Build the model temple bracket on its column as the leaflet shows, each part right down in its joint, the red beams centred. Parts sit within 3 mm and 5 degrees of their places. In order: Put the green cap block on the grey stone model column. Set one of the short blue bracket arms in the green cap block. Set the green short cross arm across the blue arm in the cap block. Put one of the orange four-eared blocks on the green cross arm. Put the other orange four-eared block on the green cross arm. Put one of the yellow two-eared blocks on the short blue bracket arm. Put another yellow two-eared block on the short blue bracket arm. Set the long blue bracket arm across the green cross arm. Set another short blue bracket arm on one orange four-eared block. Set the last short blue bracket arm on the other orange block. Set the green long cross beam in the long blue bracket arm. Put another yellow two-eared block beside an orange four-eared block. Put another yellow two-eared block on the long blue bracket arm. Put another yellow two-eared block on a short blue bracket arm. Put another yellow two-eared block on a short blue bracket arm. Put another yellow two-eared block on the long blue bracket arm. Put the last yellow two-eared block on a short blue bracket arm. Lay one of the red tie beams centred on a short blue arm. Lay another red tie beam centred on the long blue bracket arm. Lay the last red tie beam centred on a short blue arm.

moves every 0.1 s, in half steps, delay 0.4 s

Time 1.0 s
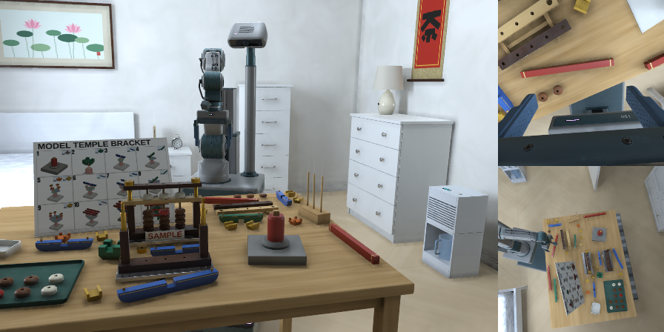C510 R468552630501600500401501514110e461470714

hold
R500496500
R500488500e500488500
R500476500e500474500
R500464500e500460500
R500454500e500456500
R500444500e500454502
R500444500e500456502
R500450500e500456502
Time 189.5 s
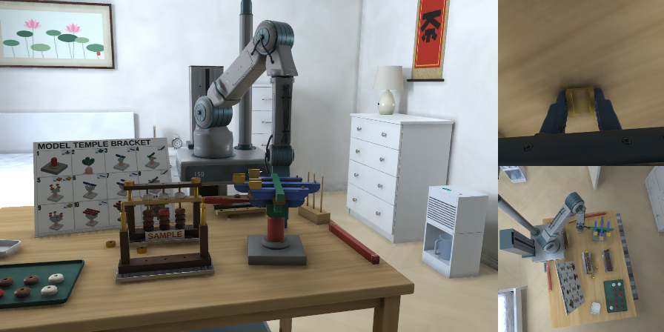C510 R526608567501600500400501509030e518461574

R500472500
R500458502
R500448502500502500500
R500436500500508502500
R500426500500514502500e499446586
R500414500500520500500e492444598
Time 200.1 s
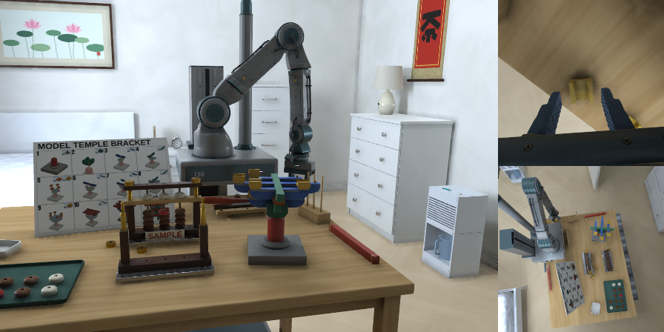C510 R550600638500600500413501549048e536455641

R500514500
R500508502
hold
hold
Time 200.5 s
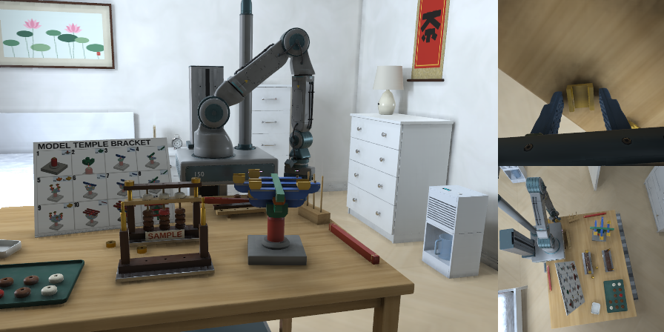C510 R550606638500600500413500550044e541459637

hold
R500500500500500500495
hold
hold
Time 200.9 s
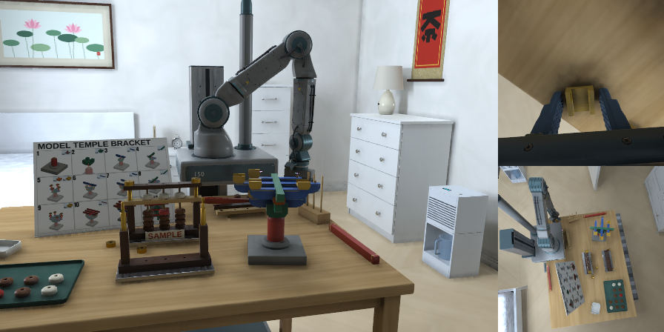C510 R550608638500600500413500550044e542461635

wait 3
R500500500500500500495
hold
R500500500500500500495
hold
R500500498500500500495
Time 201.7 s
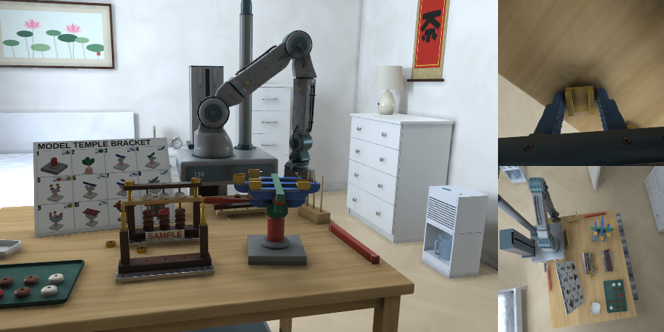C510 R550608638500600500413500550039e542461635

hold
hold
hold
R500488500
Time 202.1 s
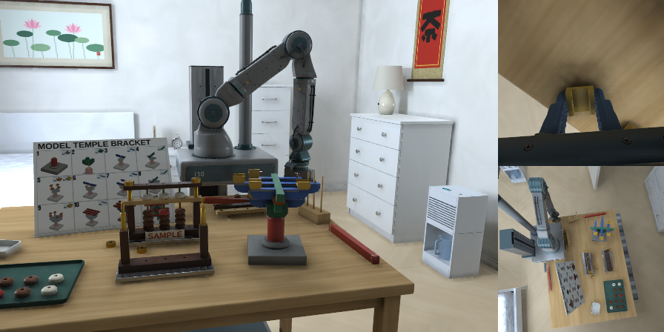C510 R550608638500600500413500550030e542461635

R500474500
R500460502
R502450502
R504438502500502500500
R504428500500504500500
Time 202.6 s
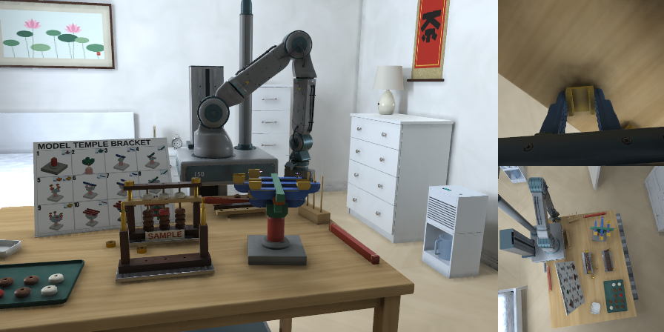C510 R550607638500600500413500550030e542460636

R502418498500508500500
R504408496500512500500
R507402491500516500500e410446518
R510400479500518502500e415446483
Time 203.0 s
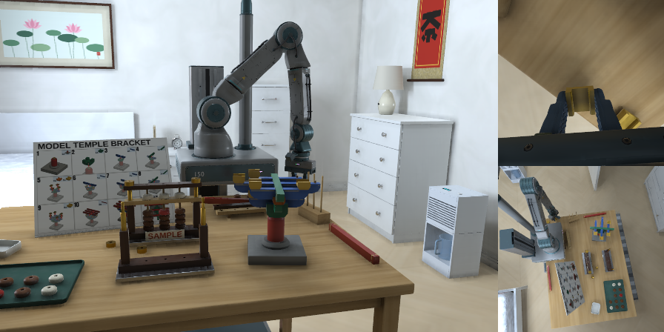C510 R551597638500600500413500550030e533452644

R516406457500520502500e429454462
R519416439498520500500e445466461
R523432424498522500500
R524444414498524500500
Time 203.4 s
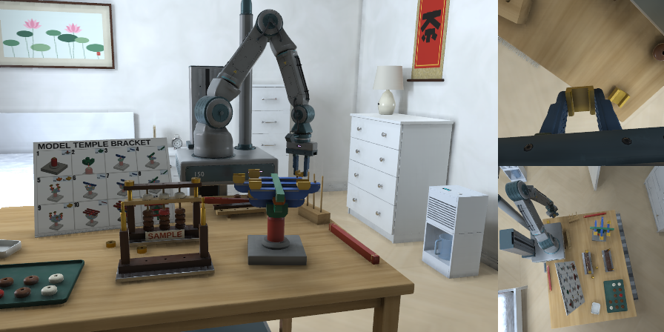C510 R552579637501600500418500557030e515441652

R526458406500524500500
R527466402500524500500
R525470400500526500500
R521474399500526500500
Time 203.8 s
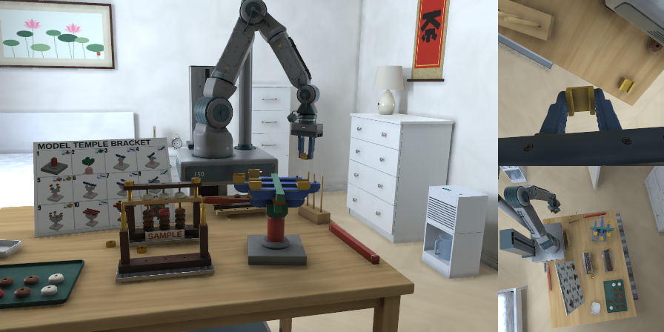C510 R555561626500600500427500568030e503433645

R513476397498526500500
R507480394498526500500
R501482394500526500500
R495484393500526500500e535518471
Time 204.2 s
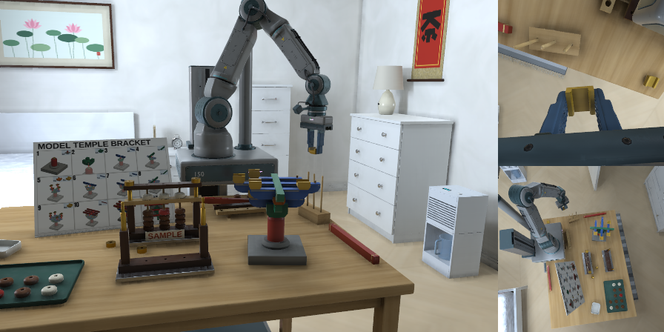C510 R560553606500600501440500580030e506433639

R489486395500524500500
R485490396498524500500
R479492396498524500500
R473494397500524500500
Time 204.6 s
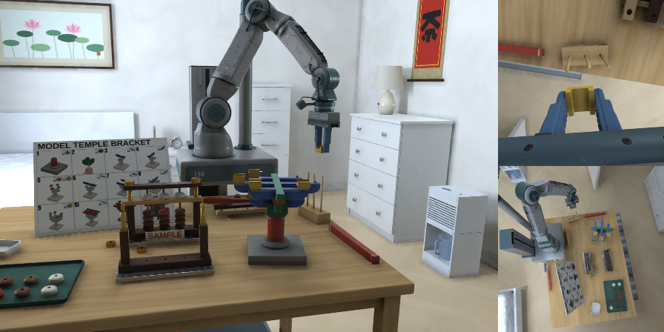C510 R562549585500600500456500590030e511436633

R471496397500524500500
R471496397500522500500
R473496397500520500500
R473496397498518500500
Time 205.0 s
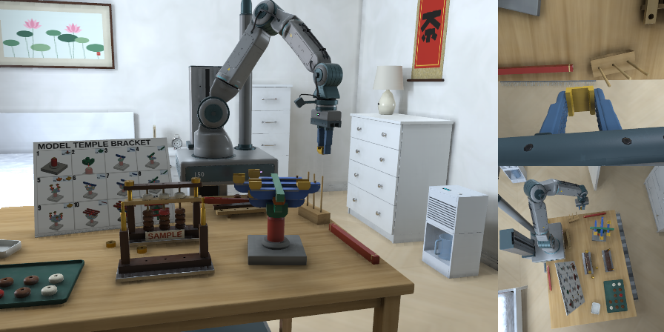C510 R559547563500600500472500596030e518439625

R472500401498516500500
R474504407500514500500
R477510418500512500500
R482516430498508498500e516534451
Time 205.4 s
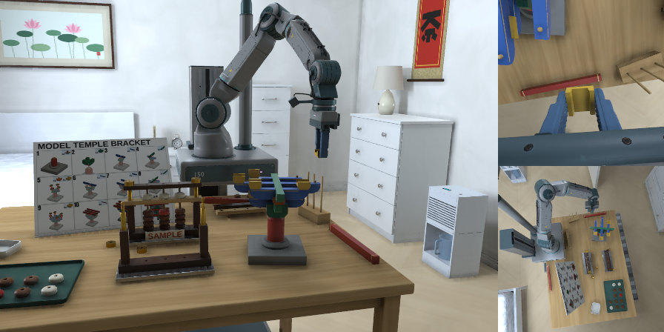C510 R553546542500600501487499599030e523444613

R486524449498504498500e515530461
R489530465e511526469
R492532479e508518477
R497526492e507512487
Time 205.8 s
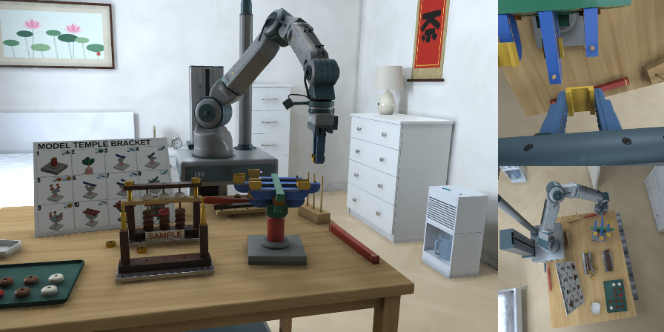C510 R547547523500600501498499600030e526451600

R500514498e505506494
R500506500e502502498
hold
hold
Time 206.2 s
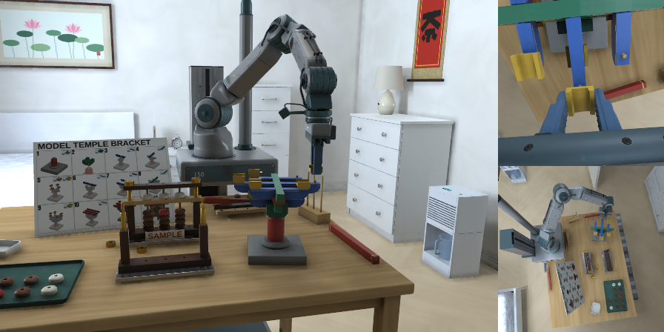C510 R545552515501600500500500600030e529456594

R500502504500500502500
R500504504
R500506504500500502500
R498506500
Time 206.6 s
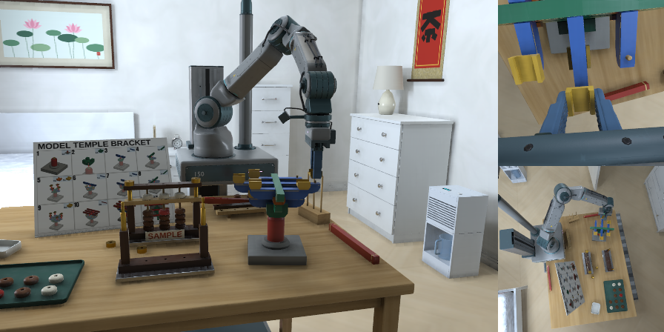C510 R545554515501600500500500600030e530457593

R498508500
R498506500
R500506500
R500506500
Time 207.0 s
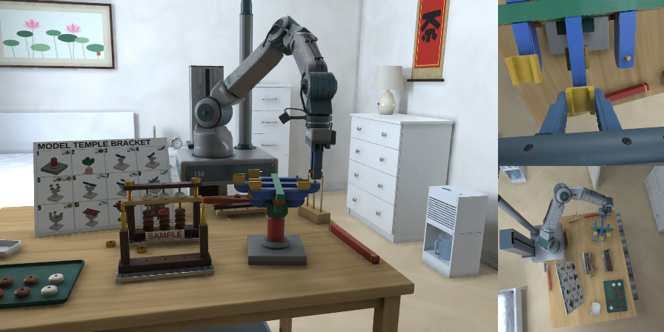C510 R545555515500600500500500600030e530457593

R500508500
R498506502
R498504500
hold
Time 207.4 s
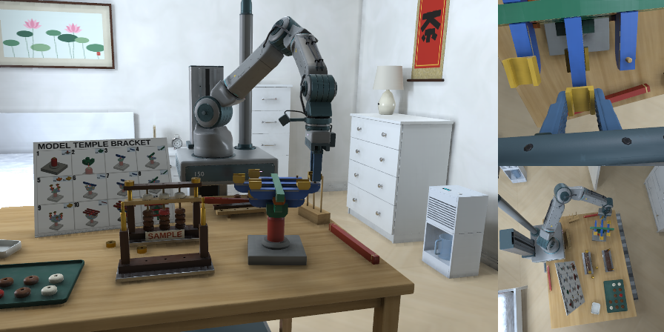C510 R545556515500600500500500600030e530458593

hold
R500500500500500500515
R500500502500500500513
hold
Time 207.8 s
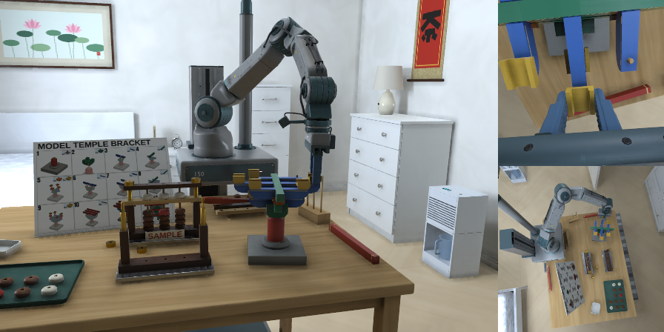C510 R545558515500600500500500600030e531458593

hold
hold
hold
hold
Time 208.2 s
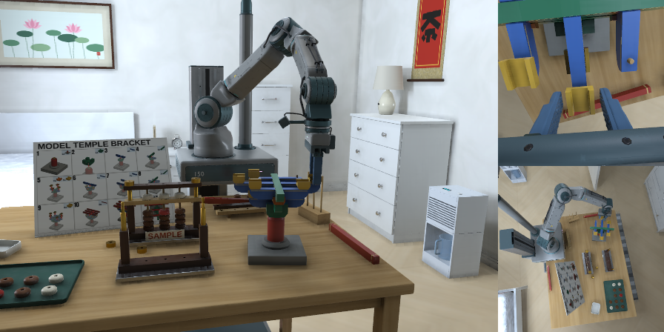C510 R545558515500600500500500600045e531458593

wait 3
R498488500
R498476500
R500460500
R502452504
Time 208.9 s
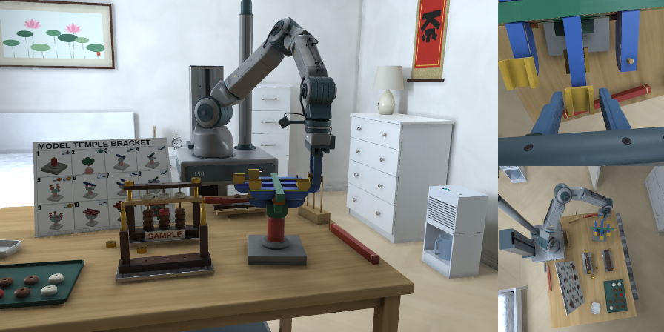C510 R545558515500600500500500600043e531458593

R508450523
R514456545500498500500
R522470572
R526486589500496500500
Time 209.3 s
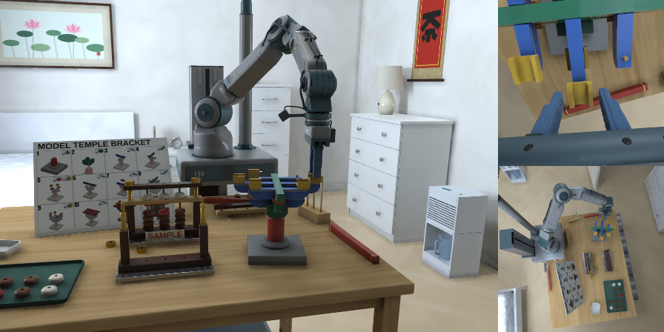C510 R545552515500600500500500600043e529456594

R530500599500494500500
R531506603500494500500
R533510605502494500500
R533510605502494500504
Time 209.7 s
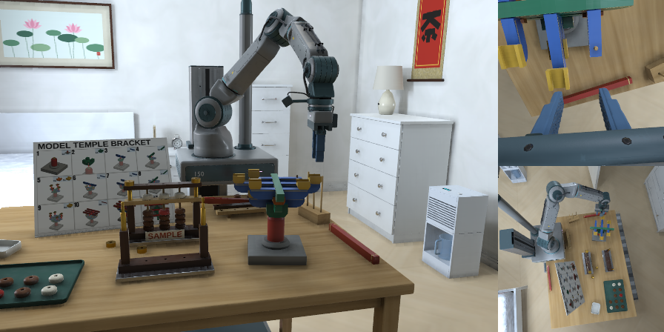C510 R548544526500600499499501600043e527450602

R531510605500494500500e486486563
R531510603500494500497
R529510605500494500500
R527510603500492500500
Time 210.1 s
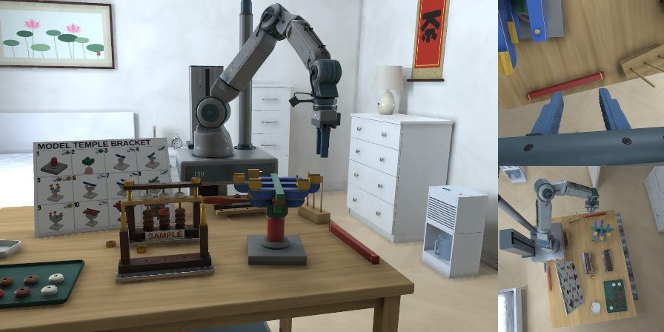C510 R555546547500600500494500600044e524444616

R521512606500492500500
R515514608502492500500
R509516607502492500500
R503516609500492500500
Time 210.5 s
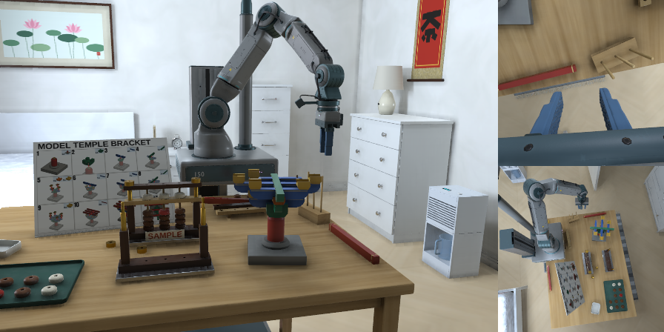C510 R561548568500600499490501599045e520441628

R497518608500492500500
R491518608500492500500
R485520605502492500500e468492539
R479520607502492500500e467490529
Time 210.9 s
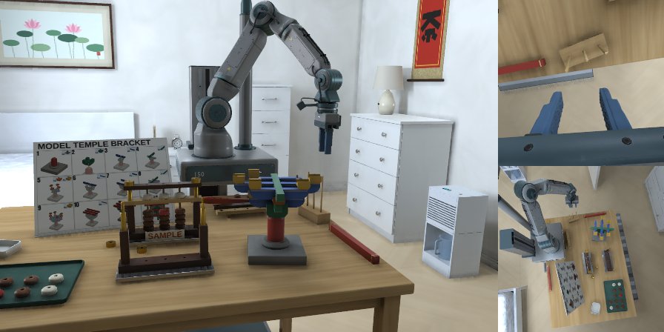C510 R564551590500600499484501599045e515438638

R475522606500494500500e465486515
R471522604500494500500e467488509
R469524604500492500500e473492510
R471524598502492500500e479494510
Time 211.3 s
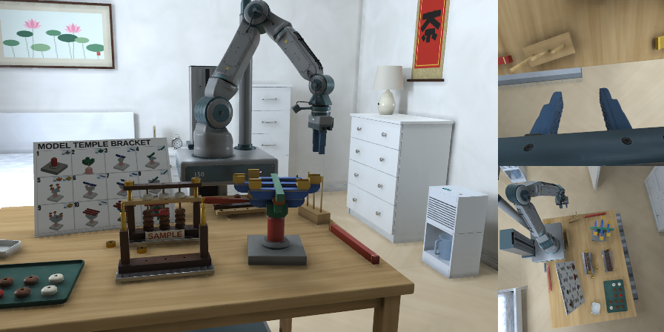C510 R562555612500600499478501598045e508436646

R481516563e490496499
Re497496488
R500500500500500500504e502494480
R492510521500498500500
